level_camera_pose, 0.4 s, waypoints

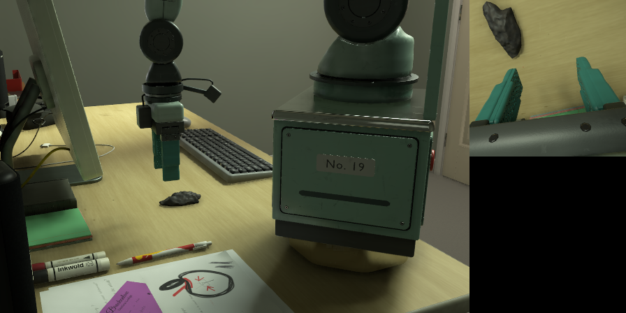R -124 286 885, 0 100 0, 34 0 -94, 66. Camera 1121, 0 29 96, 100 0 0
R469572471500600500534500406066

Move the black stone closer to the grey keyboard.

R474580488500600500546500411066
